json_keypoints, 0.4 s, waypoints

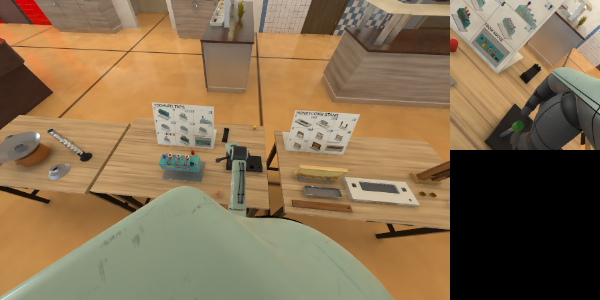R 391 432 114, 0 0 -100, 51 86 0, 18, tips 20 30 148, 20 81 150, 8 53 89, -13 48 80. Base. Head 53 55. Camera 73 58 902, 34 46 -82, 80 -60 0
{"arm": {"points": [391.6, 431.6, 233.9, 381.9, 415.7, 113.9, 401.0, 448.0, 114.0], "thumb": [19.7, 30.4, 148.3], "index": [20.4, 81.2, 150.1], "middle": [8.0, 52.8, 89.4], "ring": [-13.4, 48.4, 79.9]}, "base": [0.0, 0.0, 0.000], "head": [0.926, 0.960]}

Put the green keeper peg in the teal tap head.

{"arm": {"points": [391.5, 431.4, 219.9, 384.0, 419.3, 99.9, 398.9, 444.5, 100.0], "thumb": [19.7, 34.7, 148.2], "index": [21.6, 73.4, 150.1], "middle": [8.0, 53.1, 89.2], "ring": [-13.5, 48.4, 80.0]}, "base": [-0.1, 0.0, 0.001], "head": [0.924, 0.960]}
